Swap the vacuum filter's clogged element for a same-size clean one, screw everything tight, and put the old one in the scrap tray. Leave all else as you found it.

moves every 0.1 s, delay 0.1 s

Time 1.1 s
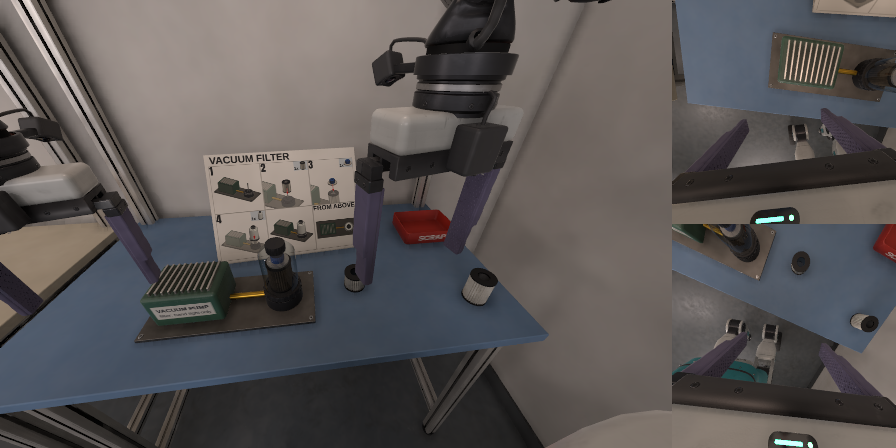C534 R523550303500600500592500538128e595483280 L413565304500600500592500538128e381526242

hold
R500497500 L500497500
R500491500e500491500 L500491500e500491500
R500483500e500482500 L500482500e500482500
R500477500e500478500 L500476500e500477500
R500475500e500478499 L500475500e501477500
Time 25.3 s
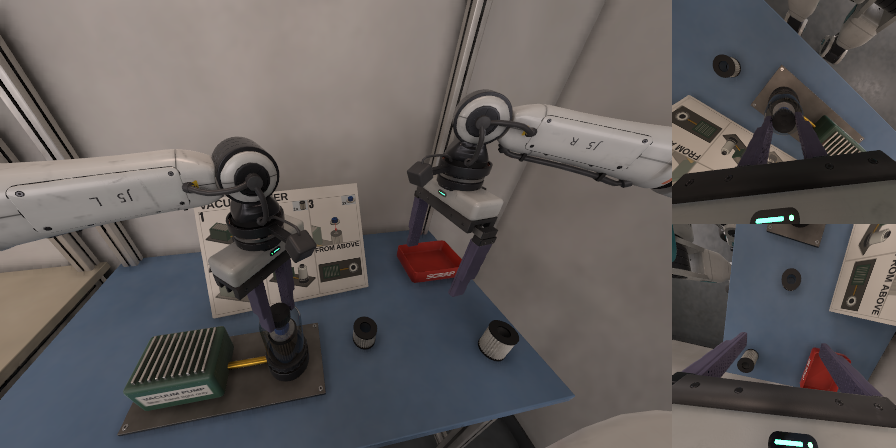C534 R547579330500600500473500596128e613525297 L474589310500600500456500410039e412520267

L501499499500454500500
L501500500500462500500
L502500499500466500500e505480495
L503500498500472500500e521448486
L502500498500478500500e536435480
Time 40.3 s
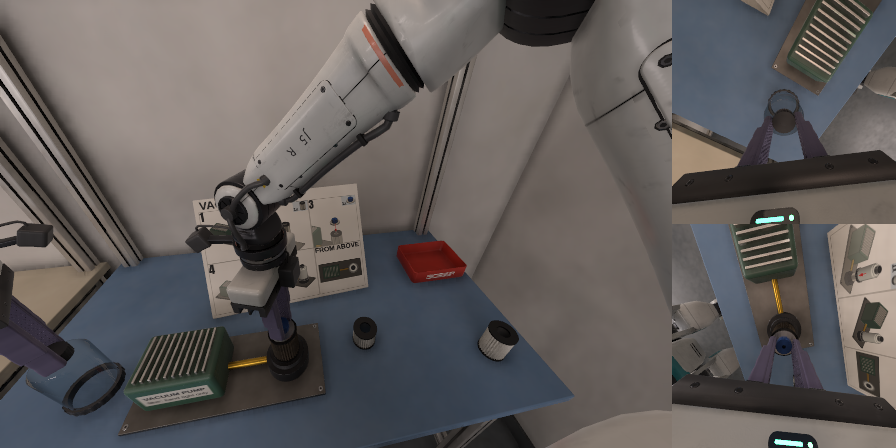C534 R474598310500600500517500599027e529483290 L386594295500600500574500433039e376514222

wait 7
R500498499
hold
hold
R500498499500481500500
R500498499500461500500
R500498499500450500500
R500498499500446500500
R500498499500445501500e519518526
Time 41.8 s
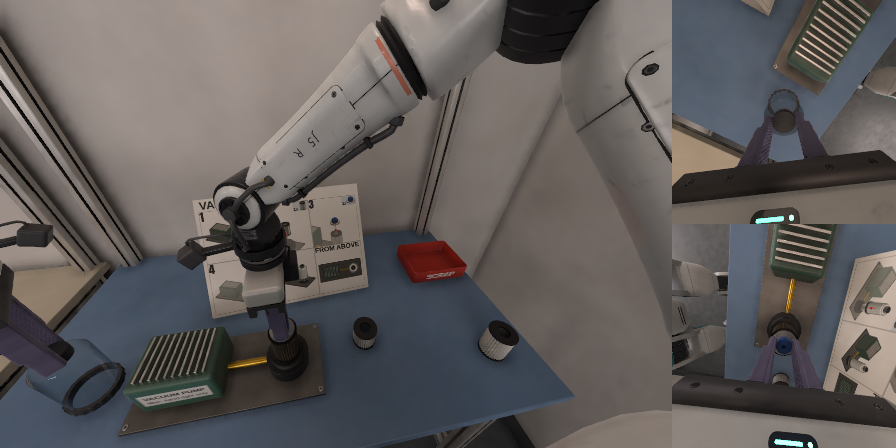C534 R474598309500600500470500595027e532486295 L386594295500600500574500433039e376514222

R500498499500445501500
R500498499500445501500
R500498499499445500500
R500498499499444500500
R500498499499444500500
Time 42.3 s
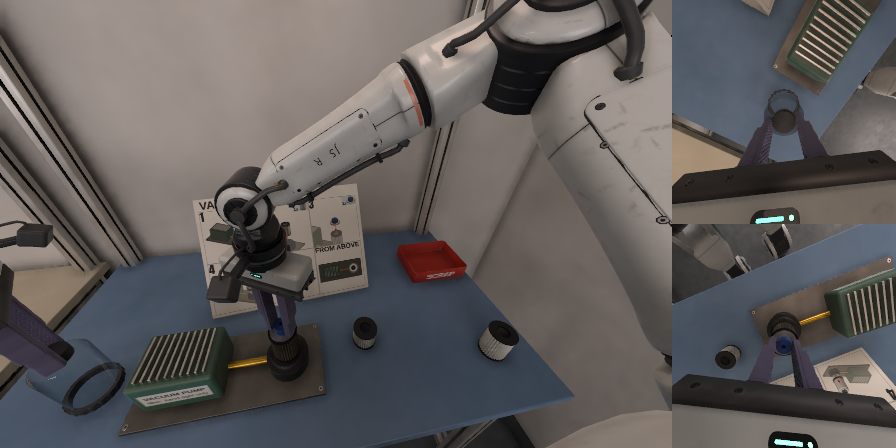C534 R474598310500600500403500523027e540495306 L386594295500600500574500433039e376514222

R500498499499445500500
R500498499499445500500
R500498499500445500500
R500498499500445500500
R500498499499445500500e504512507
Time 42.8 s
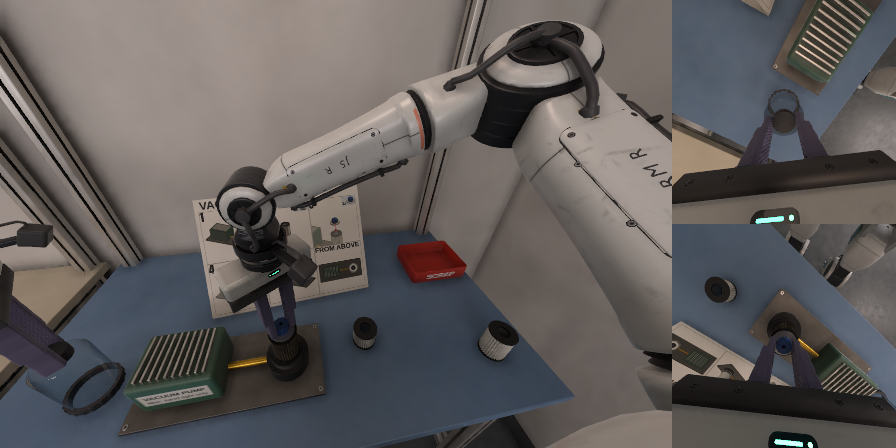C534 R474598310500600500431500427027e544504313 L386594295500600500574500433039e376514222

R500498499500444500500
R500498499500444500500
R500498499500445500500
R500498499500445500500
R500498499500444500500e501508503
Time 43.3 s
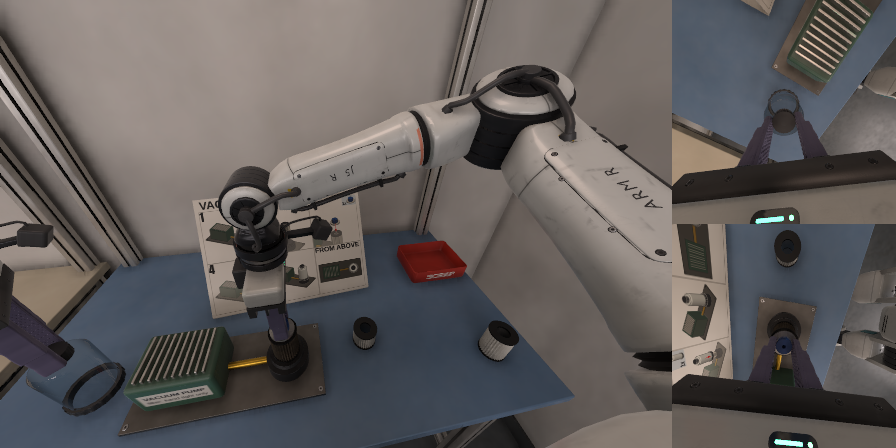C534 R474598310500600500528500404027e546511317 L386594295500600500574500433039e376514222

R500498499500444500500
R500498499500445500500
R500498499500445500500
R500498499500445500500e500507502
R500498499500444500500
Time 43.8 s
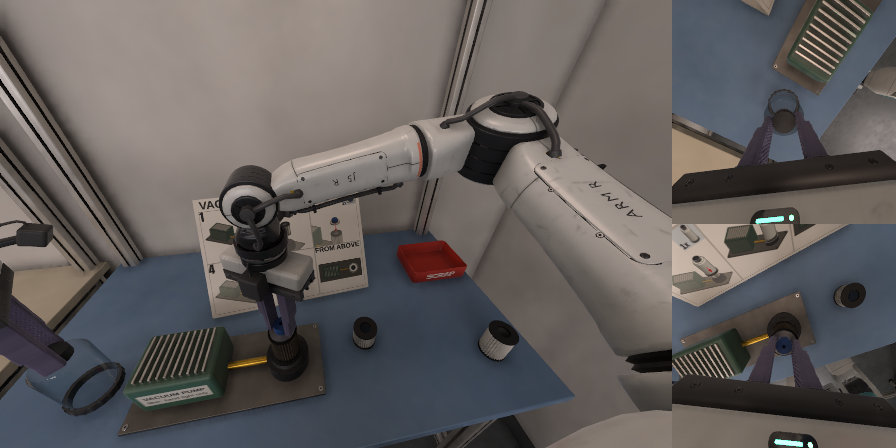C534 R474598310500600500597500476027e548517319 L386594295500600500574500433039e376514222

R500498499500444500500
R500498499500445500500
R500498499500445500500e500506502
R500498499500445500500
R500498499500445500500
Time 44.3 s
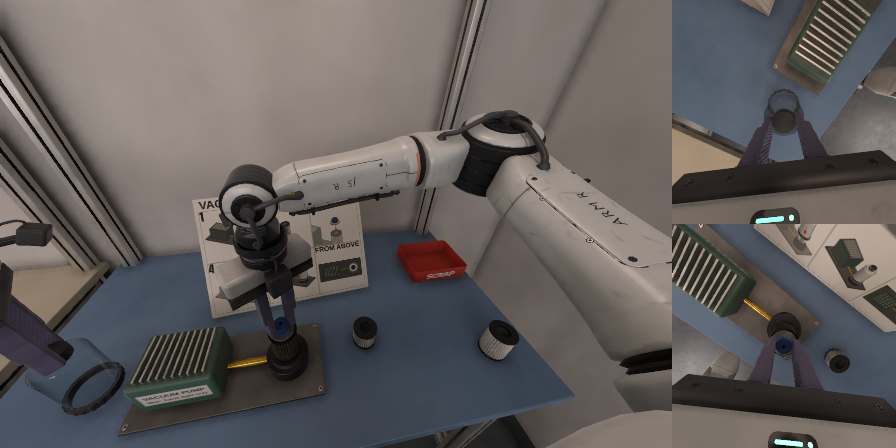C534 R474598310500600500570500572027e548521320 L386594295500600500574500433039e376514222

R500498499500449500500
R500498499500456500515e499502500
R500498499500473500500
R500498499500490500500
R501499500
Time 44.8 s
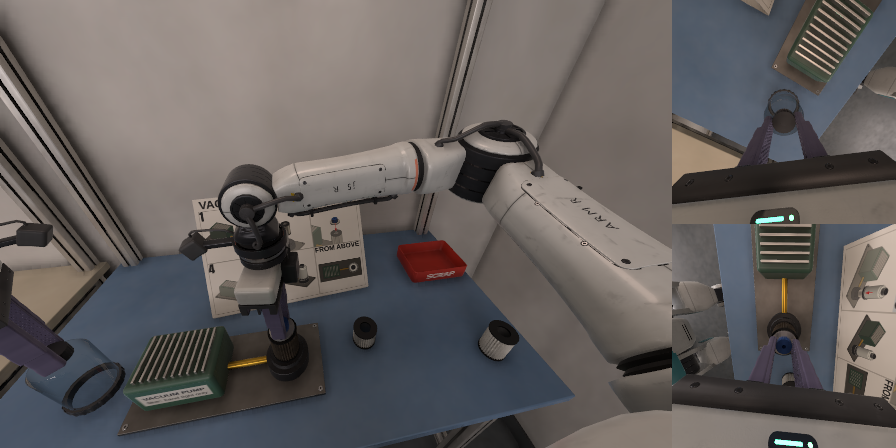C534 R474597309500600500495500600035e548524321 L386594295500600500574500433039e376514222

hold
hold
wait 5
R500501500
hold
hold
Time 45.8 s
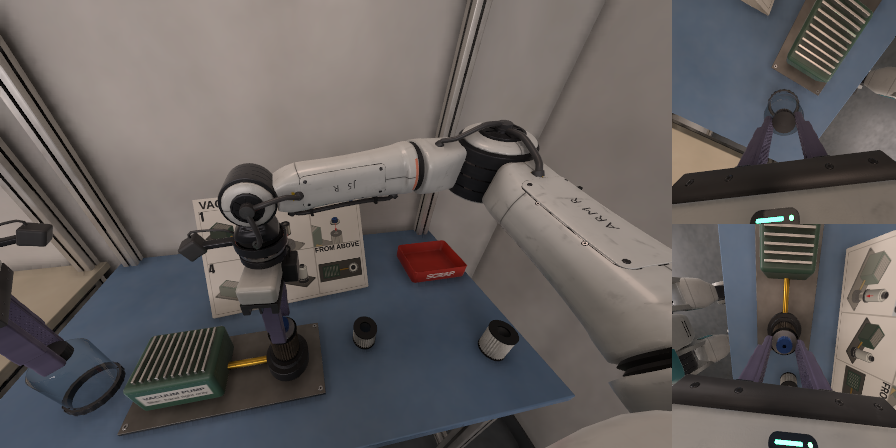C534 R474597310500600500493500600042e548524321 L386594295500600500574500433039e376514222

hold
R500500500500519500500
R500500500500538500500
R500500500500549500500
R500500500500553500500
R500500500500555500500e500491498
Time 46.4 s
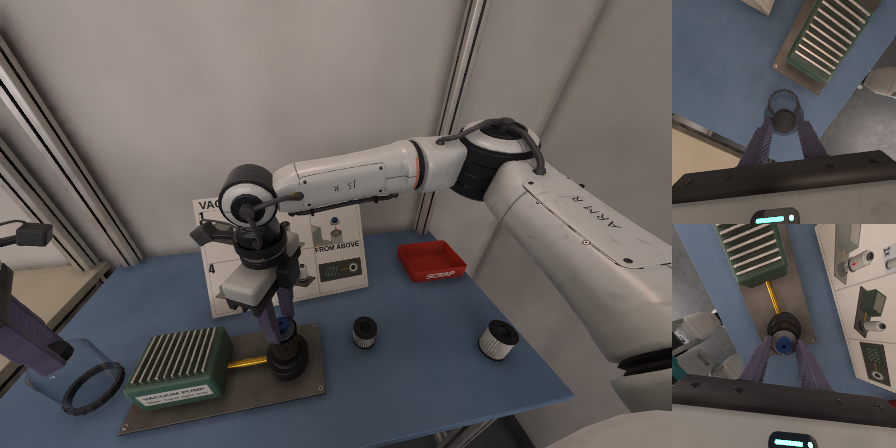C534 R474597310500600500539500592042e548523321 L386594295500600500574500433039e376514222

R500500500500555500500
R500499500500555500500
R500500499500556500500e499490497
R500500500500556500500
R500500500500555500500
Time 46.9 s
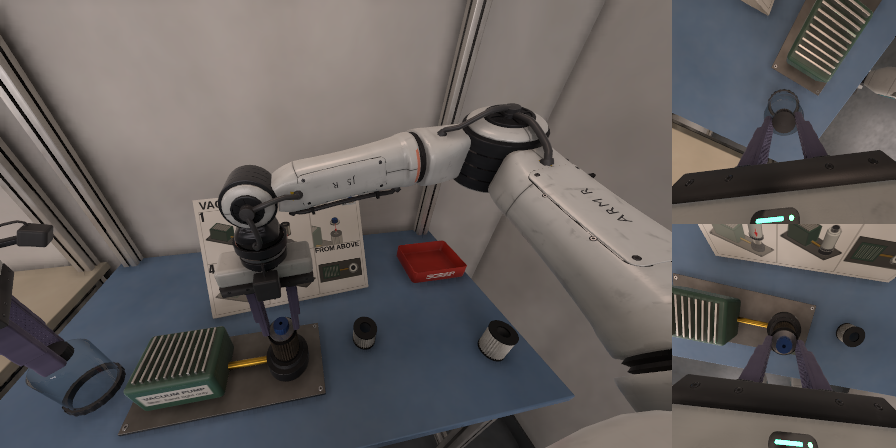C534 R474598309500600500599500512042e547518320 L386594295500600500574500433039e376514222

R500500500500555500500e499489496
R500500500500555500500
R500499500500555500500
R500500500500556500500
R500500500500556501500e499488495
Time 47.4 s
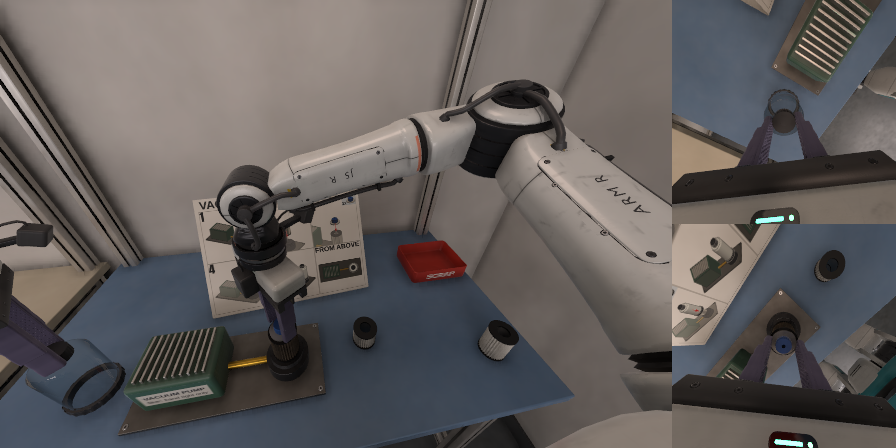C534 R474598310501600500561500421042e547513318 L386594295500600500574500433039e376514222

R500500500500555501500
R500499500500555500500
R500500500500555500500
R500500500500555500500e495485492
R500500500500555500500
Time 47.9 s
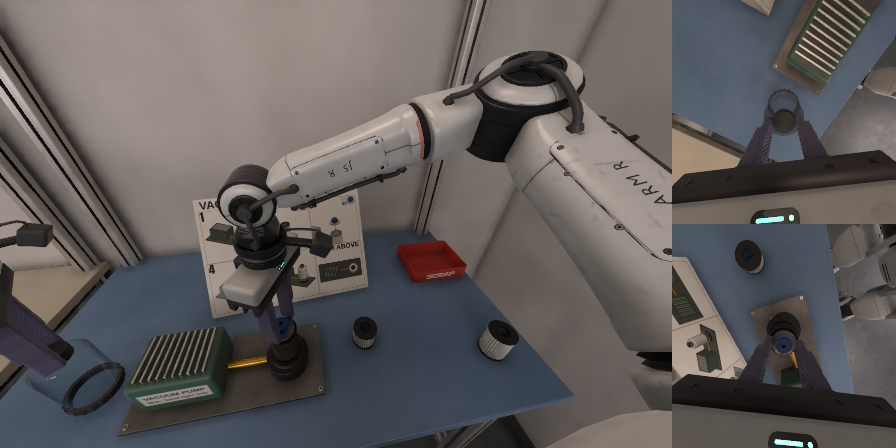C534 R474598310500600500462500407042e545507315 L386594295500600500574500433039e376514222

R500499500500556500500
R500500500500556500500
R500500500500555500500
R500500499500555500500e492484487
R500500500500555500500
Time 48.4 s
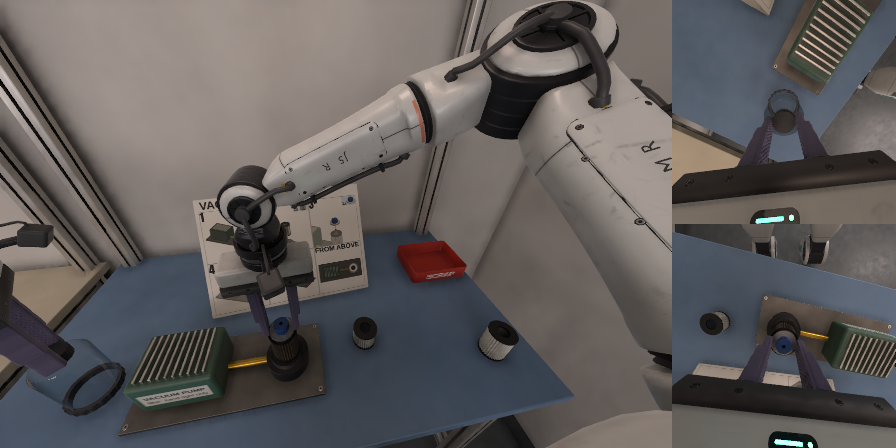C534 R474598310500600500401500486042e543500310 L386594295500600500574500433039e376514222

R500500500500555500500
R500499500500555500500
R501500500500555500500
R500500500500555500500
R500500500500554500500
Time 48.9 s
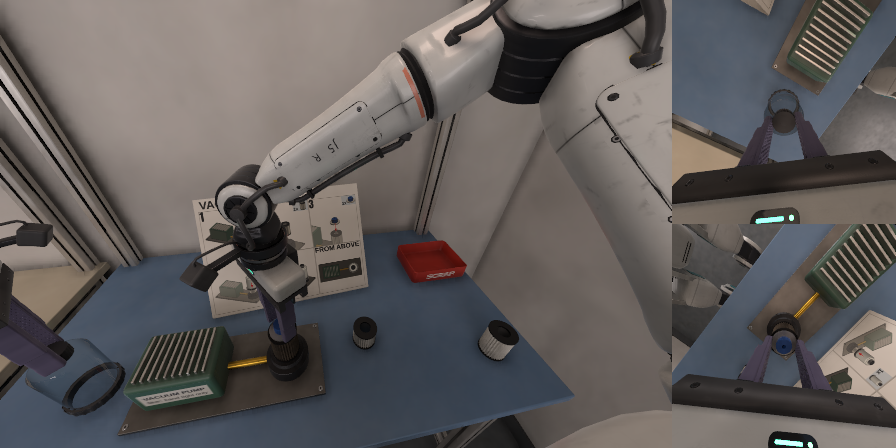C534 R474598310500600500438500579042e538491302 L386594295500600500574500433039e376514222

R500500500500551500500e486486480
R500500499499544500460e479483471
R500499500500526500460
R500499500500509500460
R501501500500501500469
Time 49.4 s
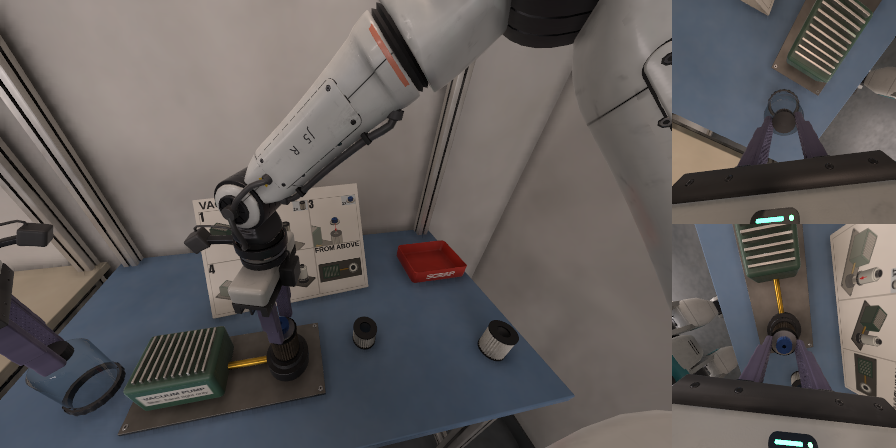C534 R474597310500600500516500599031e530483291 L386594295500600500574500433039e376514222

hold
hold
hold
hold
R501501499500481499500
R501501499500461499500
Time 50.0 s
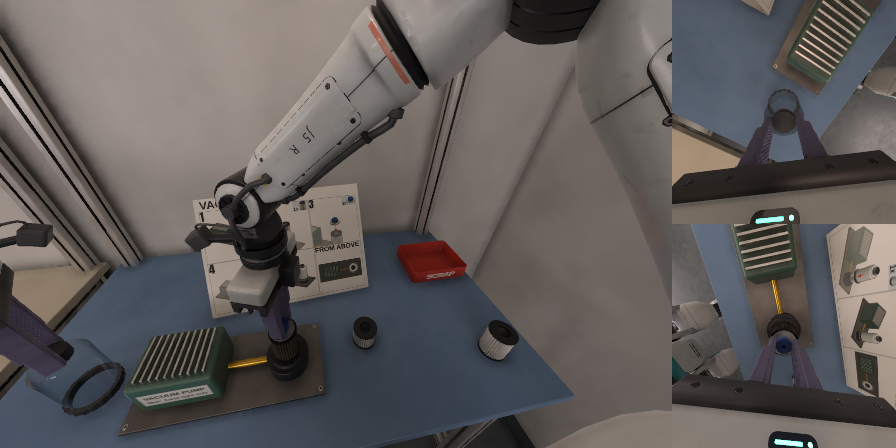C534 R474597310500600500517500599026e530483291 L386594295500600500574500433039e376514222

R501501499500451500500
R501501499499446500500
R501501499499444500500e515517524
R501501499500444500500e516521525
R501500500500444500500
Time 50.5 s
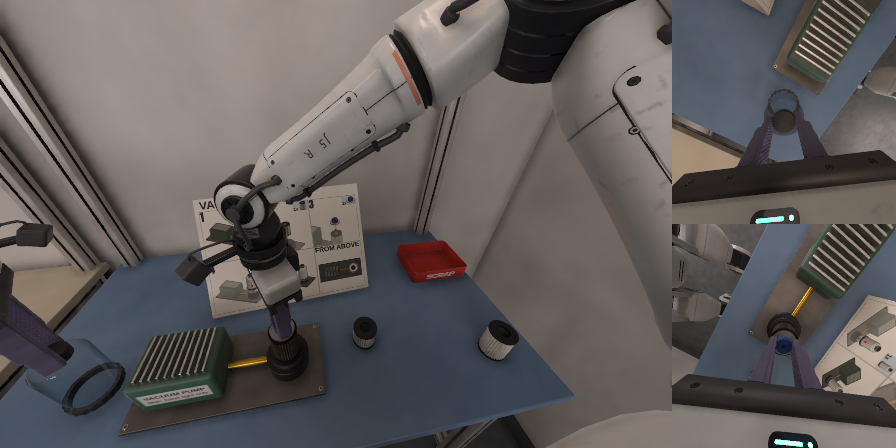C534 R474597310500600500435500576026e536489300 L386594295500600500574500433039e376514222

R501500500499444500500
R500500500499444500500
R500501500500444500500
R500500500500444500500
R500500500500445500500
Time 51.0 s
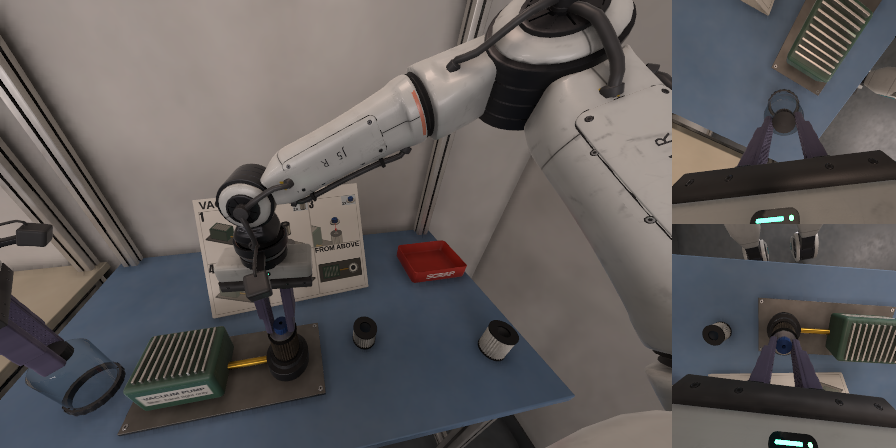C534 R474597310500600500402500481026e543499310 L386594295500600500574500433039e376514222

R500500500500445500500e504512508
R500500500500445500500
R500500500500444500500
R500500500500444500500
R500500500500445500500
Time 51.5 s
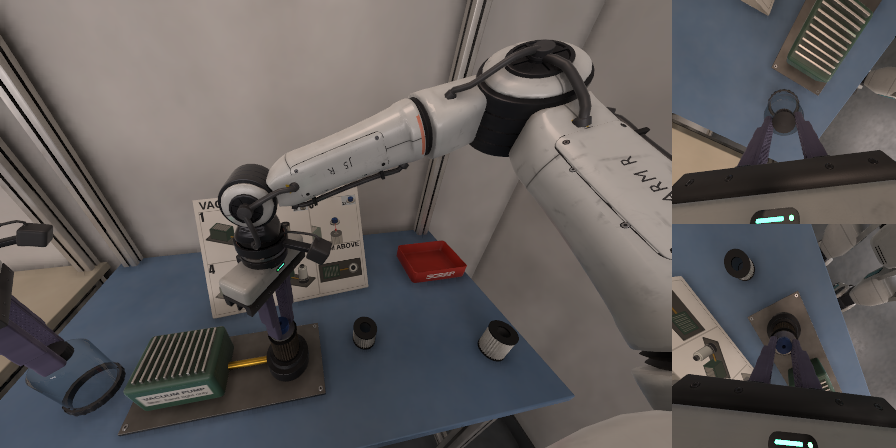C534 R474597310500600500467500406026e546507315 L386594295500600500574500433039e376514222

R500500500500445500500e501509504
R500500499500445500500
R500500499500445500500
R500500499500444500500
R500500499500444500500
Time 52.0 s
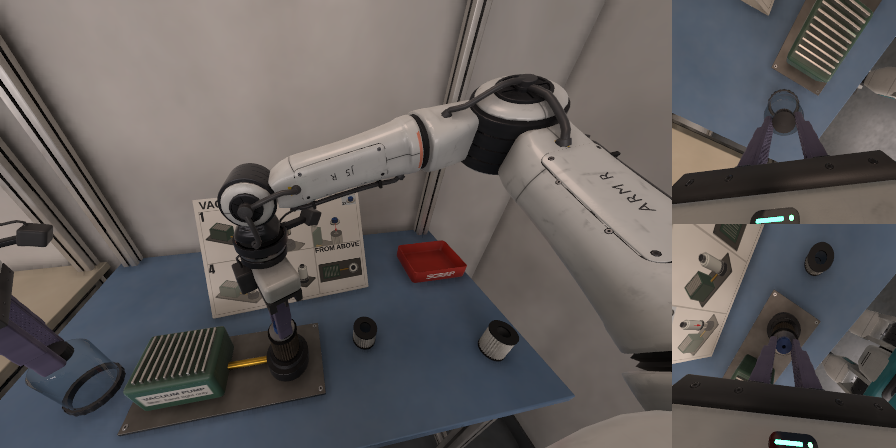C534 R474597310500600500564500423026e547513318 L386594295500600500574500433039e376514222

R500500499500445500500e501508503
R500500499500445500500
R500500499500444500500
R500500499500444500500
R500500499500445500500e501507502
